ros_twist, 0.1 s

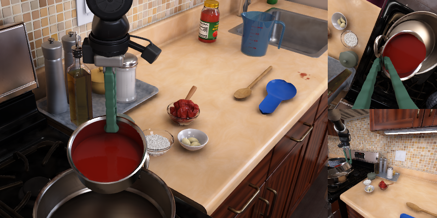R 537 419 1114, 4 -6 -100, -61 79 -7, 6. Camera 73 902 1559, 49 -69 -53, -79 -60 5

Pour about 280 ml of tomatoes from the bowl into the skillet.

twist: {linear: {x: -0.007, y: 0.008, z: 0.001}, angular: {x: -0.12, y: -0.11, z: -0.01}}
gripper: {position: 0.000}
